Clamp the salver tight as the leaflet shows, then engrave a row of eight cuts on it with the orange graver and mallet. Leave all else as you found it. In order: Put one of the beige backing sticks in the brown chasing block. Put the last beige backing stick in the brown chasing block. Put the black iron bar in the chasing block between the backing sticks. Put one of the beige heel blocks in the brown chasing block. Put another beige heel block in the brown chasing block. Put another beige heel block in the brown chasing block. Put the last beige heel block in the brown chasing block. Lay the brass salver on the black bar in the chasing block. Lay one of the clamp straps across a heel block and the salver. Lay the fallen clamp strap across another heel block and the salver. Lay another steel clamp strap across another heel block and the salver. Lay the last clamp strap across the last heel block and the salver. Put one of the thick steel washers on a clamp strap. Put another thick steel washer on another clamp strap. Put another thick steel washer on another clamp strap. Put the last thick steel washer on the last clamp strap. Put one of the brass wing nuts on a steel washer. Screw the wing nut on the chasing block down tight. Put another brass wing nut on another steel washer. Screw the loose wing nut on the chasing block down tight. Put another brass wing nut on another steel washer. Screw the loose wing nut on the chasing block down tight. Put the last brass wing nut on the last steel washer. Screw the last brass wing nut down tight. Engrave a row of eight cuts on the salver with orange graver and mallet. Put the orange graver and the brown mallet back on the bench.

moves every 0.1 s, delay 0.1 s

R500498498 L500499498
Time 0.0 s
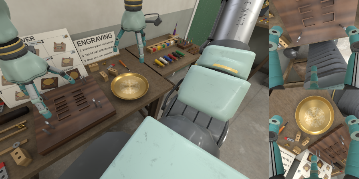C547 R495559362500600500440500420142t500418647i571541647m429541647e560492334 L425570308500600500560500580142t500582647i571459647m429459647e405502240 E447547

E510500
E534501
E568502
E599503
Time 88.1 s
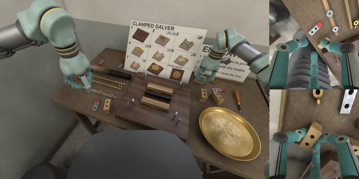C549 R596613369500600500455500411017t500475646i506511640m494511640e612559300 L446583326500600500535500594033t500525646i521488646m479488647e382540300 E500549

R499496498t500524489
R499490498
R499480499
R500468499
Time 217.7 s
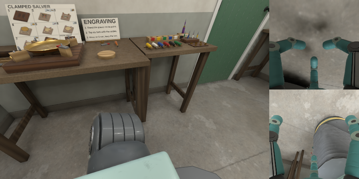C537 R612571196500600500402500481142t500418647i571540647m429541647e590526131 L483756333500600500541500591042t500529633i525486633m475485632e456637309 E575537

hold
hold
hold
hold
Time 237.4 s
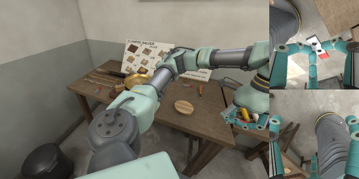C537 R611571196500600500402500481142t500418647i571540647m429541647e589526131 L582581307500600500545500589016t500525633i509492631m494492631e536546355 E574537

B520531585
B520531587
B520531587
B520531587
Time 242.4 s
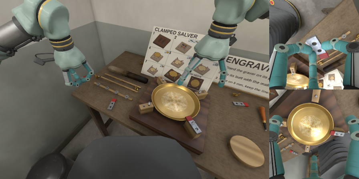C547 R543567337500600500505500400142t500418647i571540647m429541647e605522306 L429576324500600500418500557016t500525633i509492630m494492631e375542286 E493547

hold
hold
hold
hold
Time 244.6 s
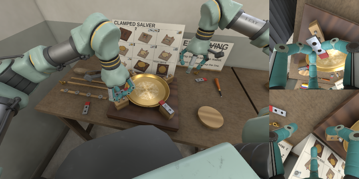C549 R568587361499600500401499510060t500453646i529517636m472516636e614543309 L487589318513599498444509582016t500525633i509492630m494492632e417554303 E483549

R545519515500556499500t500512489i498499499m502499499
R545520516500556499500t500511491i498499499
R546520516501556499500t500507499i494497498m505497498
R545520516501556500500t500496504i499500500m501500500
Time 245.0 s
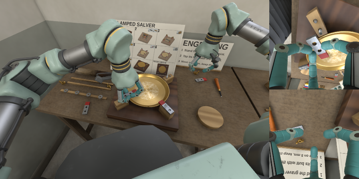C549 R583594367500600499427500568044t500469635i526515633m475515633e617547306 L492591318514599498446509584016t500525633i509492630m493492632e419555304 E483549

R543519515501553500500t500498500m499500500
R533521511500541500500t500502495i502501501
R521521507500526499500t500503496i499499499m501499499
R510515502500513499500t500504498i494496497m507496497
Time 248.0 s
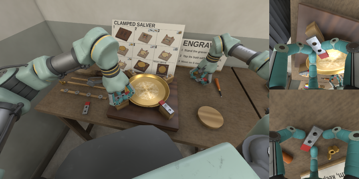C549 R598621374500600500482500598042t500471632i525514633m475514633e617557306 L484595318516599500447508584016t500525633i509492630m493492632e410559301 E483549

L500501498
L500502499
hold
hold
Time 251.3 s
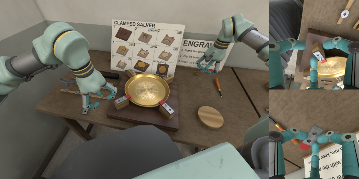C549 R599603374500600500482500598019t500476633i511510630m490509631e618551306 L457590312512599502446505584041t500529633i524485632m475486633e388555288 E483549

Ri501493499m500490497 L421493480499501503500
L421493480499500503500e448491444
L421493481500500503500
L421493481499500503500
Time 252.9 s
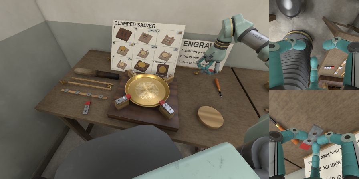C549 R599602375500600500482500598017t500476633i509510629m492510629e618551307 L363583291501600500446500584042t500529633i525485632m475486633e353543223 E483549

hold
L500499499
Ri499493498m501492497
hold
hold
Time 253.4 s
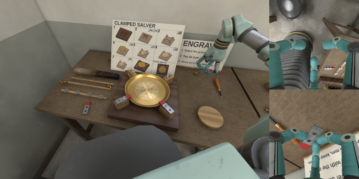C549 R599602375500600500482500598017t500476633i509510629m492510630e618551307 L362583291500600500446500584042t500529633i525485632m475486633e353543223 E483549

Ri498494497m503493496 L501499499
R501499499 L501499500
hold
hold
hold
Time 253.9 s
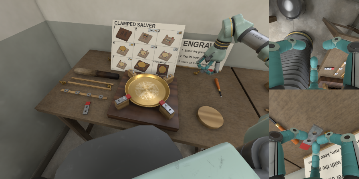C549 R599603375500600500482500598017t500476633i509510629m492510630e618551307 L362583291500600500446500584042t500529633i525485632m475486633e353543223 E483549

hold
R494493496500488500500
R488487493501475500500
R480481490501461500500
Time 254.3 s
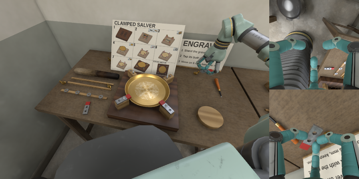C549 R598601374500600500471500596017t500476633i509510629m492510630e618550306 L362583291500600500446500584042t500529633i525485632m475486633e353543223 E483549

R476478489501452500500
R473479488501447500500
R472481487501445500500
R470484486501445500500
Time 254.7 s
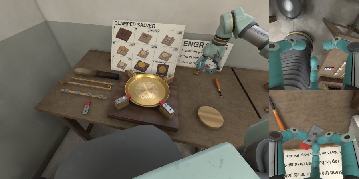C549 R589595370499600502424498565017t500476633i509510629m492510630e619548306 L362583291500600500446500584042t500529633i525485632m475486633e353543223 E483549

R469487485500445501500e496490504
R468491485500445501500e496491504
R467493485500444501500
R466495484500444501500
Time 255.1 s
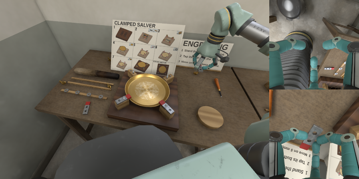C549 R579592366498600501400498507017t500476633i509510629m492510630e618545307 L362583291500600500446500584042t500529633i525485632m475486633e353543223 E483549

R466496484500444501500
R466496484501445501500
R466496485500445501500
R467496485500445501500
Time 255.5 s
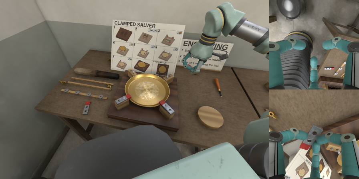C549 R568591361497600500416497446017t500476633i509510629m492510629e616543309 L362583291500600500446500584042t500529633i525485632m475486633e353543223 E483549

R466496485500444501500
R466496484500444501500
R466496484500444501500
R466496484500445501500
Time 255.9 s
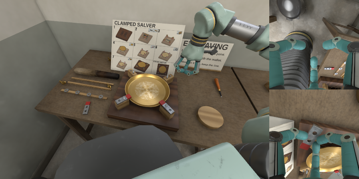C549 R556590356497600497464496407017t500476633i509510629m492510629e612541313 L362583291500600500446500584042t500529633i525485632m475486633e353543223 E483549

R466496485499445501500e481489516
R466496485499445501500e480488516
R467496485499446500500e479487516
R473500487500454500500
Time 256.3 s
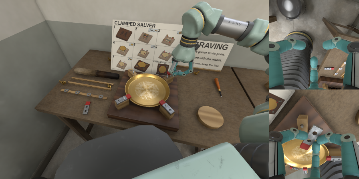C549 R545589351499600495526495404017t500476633i509510629m492510629e606537318 L362583291500600500446500584042t500529633i525485632m475486633e353543223 E483549

R479504490500465500500
R488504493500479501500
hold
R499500498
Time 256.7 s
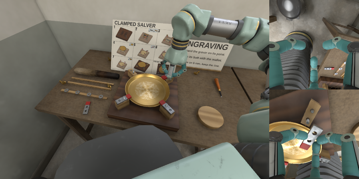C549 R540591349500600495555496417017t500476633i509510629m492510629e603536320 L362583291501600500446500584042t500529633i525485632m475486633e353543223 E483549

hold
hold
L501499499
hold
R502499499
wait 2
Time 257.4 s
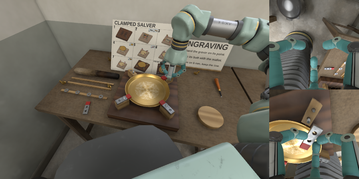C549 R540591349500600495555496417017t500476633i509510629m492510629e603537320 L362583291501600500446500584042t500529633i525485632m475486633e353543223 E483549

hold
hold
R504501507
R507503515499500500500
R510504522499501500500
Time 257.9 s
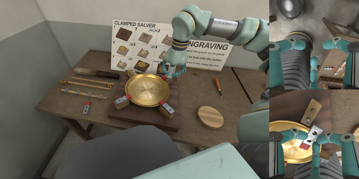C549 R540591350500600495555496417017t500476633i509510629m492510629e603537320 L362583291501600500446500584042t500529633i525485632m475486633e353543223 E483549

R510504522499501500500
R507504516
R504503508
R502503502
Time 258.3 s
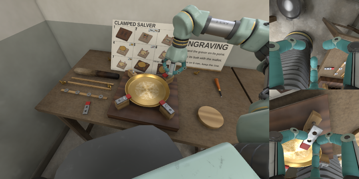C549 R543593356500600493555494416017t500476633i509510629m492510629e602537321 L362583291501600500446500584042t500529633i525485632m475486633e353543223 E483549

R501503500
R500503499
R500503500
R500502499
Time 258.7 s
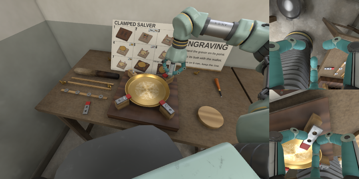C549 R543594357500600493555495416017t500476633i509510629m492510629e602538321 L362583291501600500446500584042t500529633i525485632m475486633e353543223 E483549

R500501498
R501500498
R502500498
R502501499
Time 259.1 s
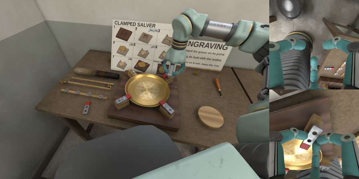C549 R543595357500600493555495416017t500476633i509510629m492510629e602538321 L362583291501600500446500584042t500529633i525485632m475486633e353543223 E483549

R501502499
hold
hold
hold
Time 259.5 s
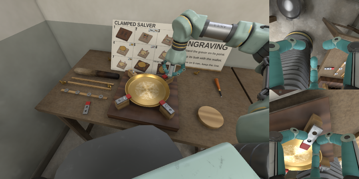C549 R543596357500600493555495416017t500476633i509510629m492510629e602539321 L362583291501600500446500584042t500529633i525485632m475486633e353543223 E483549

hold
R501503500
R501506499
R501509499501500500500
R501509499
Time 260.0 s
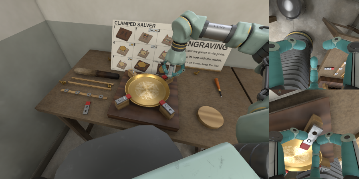C549 R543598357500600493555495416017t500476633i509510629m492510629e602540321 L362583291501600500446500584042t500529633i525485632m475486633e353543223 E483549

Rm502493497
hold
hold
hold
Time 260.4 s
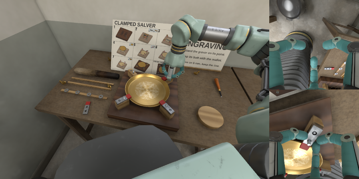C549 R543600357500600494555495416017t500476633i509510629m492510629e602541321 L362583291501600500446500584042t500529633i525485632m475486633e353543223 E483549

Rt500507497i498496498m502496498
R500500499t500502499i499499499m501498499
Rt500499500i501500500m499500500
Rt500498500i502501500m498501500
Rt500497500i504502500m496502500
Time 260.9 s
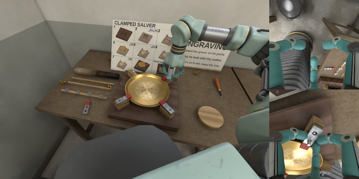C549 R543600357500600494555495416018t500475633i509510629m492510630e602541321 L362583291501600500446500584042t500529633i525485632m475486633e353543223 E483549

Rt500496500i504502500m496502500
R501499499t500493500i512504502m487505502
Rt500497500i512503503m487504503
Rt500500499i510502502m489502502
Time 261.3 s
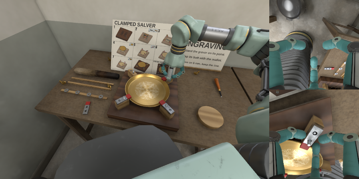C549 R543600357500600494555495416033t500469633i517513630m484513631e602541321 L362583291501600500446500584042t500529633i525485632m475486633e353543223 E483549

Ri506501501
Rt500501500m497500501
Ri502500501
R500496499
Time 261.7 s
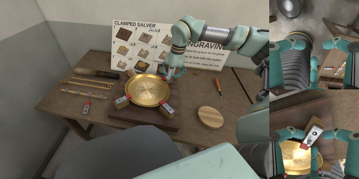C549 R543600357500600494555495416042t500470633i525514632m476515633e602541321 L362583291501600500446500584042t500529633i525485632m475486633e353543223 E483549

R500486499t500501500m499500500
R497474498500499500500
R484465494500495500500
R467462488501490500500
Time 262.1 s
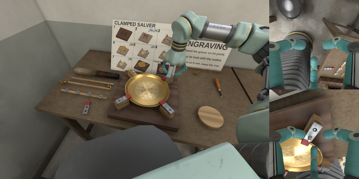C549 R542594356500600494556495417042t500471633i525514633m475515633e601538321 L362583291500600500446500584042t500529633i525485632m475486633e353543223 E483549

R448467482501485500500
R435475477501482500500
R427485474501480500500
R424493472501479500500
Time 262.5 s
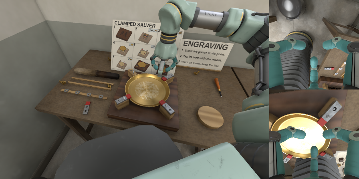C549 R522585350501600496570496429042t500471633i525514633m475515633e588531328 L362583291500600500446500584042t500529633i525485632m475486633e353543223 E483549

R423498472501479500500
R423499472501480501500
R423499472500480501500
R423499472500480501500
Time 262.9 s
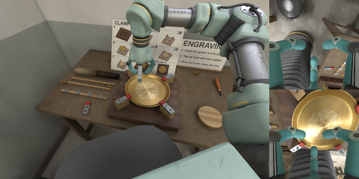C549 R497584341502600497585497447042t500471633i525514633m475515633e566529336 L363583291501600500446500584042t500529633i525485632m475486633e353543223 E483549

R423499472501480501500
R424500472501480501500
R424500472501480502500
R424501472501480502500
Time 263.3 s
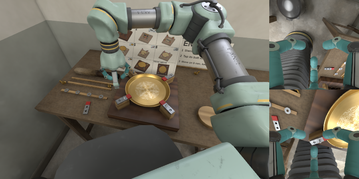C549 R471585332502600498595497468042t500471633i525514633m475515633e540527337 L363583291501600500446500584042t500529633i525485632m475486633e354543223 E483549

R426509473501479502500
R430521474501479501500
R439536477501479501500
R450546481501481502500
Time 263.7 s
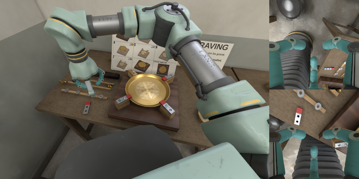C549 R447591324502600499600498492042t500471633i525514633m475515633e516530332 L363583291501600500446500584042t500529633i525485632m475486633e354543223 E483549

R467546487500486502500
R482539492500491502500
R493524496
hold
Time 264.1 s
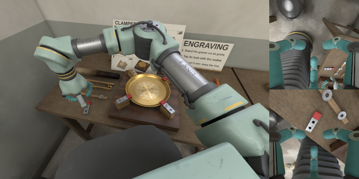C549 R438604320501600499600499505042t500471633i525514633m475515633e508539330 L363583291501600500446500584042t500529633i525485632m475486633e354543223 E483549

hold
hold
hold
R502507499
R502516499501501500500
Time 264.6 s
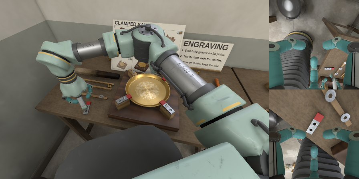C549 R438605321500600500600500506042t500471633i525514633m475515633e508540330 L363583291501600500446500584042t500529633i525485632m475486633e354543223 E483549

R502525498
R501528498
R501528499
R502526499
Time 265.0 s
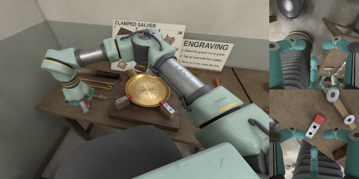C549 R438613320501600500600499505042t500471633i525514633m475515633e507546330 L363583291501600500446500584042t500529633i525485632m475486633e354543223 E483549

R502520499500501501500
R502515499
hold
R501504499500500500500
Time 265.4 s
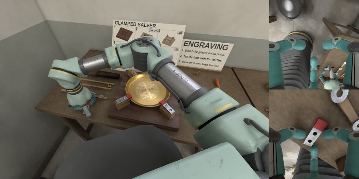C549 R438620320500600500600500504042t500471633i525514633m475515633e507550331 L363583291501600500446500584042t500529633i525485632m475486633e354543223 E483549

hold
hold
hold
Rt500505500i495498500m504498500
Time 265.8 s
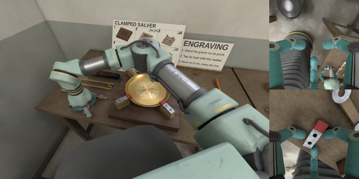C549 R438621320500600500600500504042t500471633i525514633m475515632e507550330 L363583291501600500446500584042t500529633i525485632m475486633e354543223 E483549

hold
Rt500505500i496498500m504498500
Rt500503500i496497500m504497500
Rt500503500i496497500m504497500
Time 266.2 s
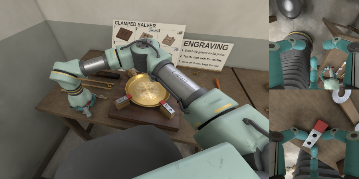C549 R438621320500600500600500504032t500476633i521513633m479512633e507550330 L363583291501600500446500584042t500529633i525485632m475486633e354543223 E483549

Rt500497500i496497500m499500500
Ri496497500m499500500
Ri495497500
Rt500503499i498498499m503498499
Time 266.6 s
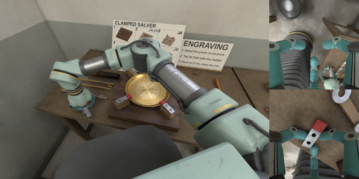C549 R438621320500600500600500504030t500474633i516510633m479512633e507550330 L363583291501600500446500584042t500529633i525485632m475486633e354543223 E483549

Rt500507497i495497496m508496496
Rt500510496i492495493m511494494
Ri492494493m509494494
Rt500509496i493493495m506494496
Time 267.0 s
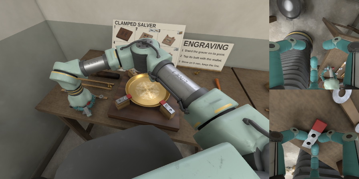C549 R438621320500600500600500504021t500476632i512510630m487511630e507550330 L363583291501600500446500584042t500529633i525485632m475486633e354543223 E483549

Rt500510496m503494498
R502496500i497492497
R502493499
R501487499
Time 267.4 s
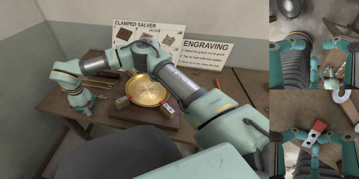C549 R438621320500600500600500504020t500477633i511510631m488510630e507550330 L363583291501600500446500584042t500529633i525485632m475486633e354543223 E483549

R501481499e498492499
R501472499t500510494i498491496m502493497e499486499
R501463499e501481499
R501458500
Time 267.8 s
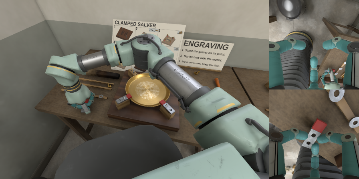C549 R438613320500600500600500504020t500477633i511510631m488510630e507545330 L363583291501600500446500584042t500529633i525485632m475486633e354543223 E483549

R502462499m501493498
R502471499
R501483499
Rt500510494i499490496m500493498
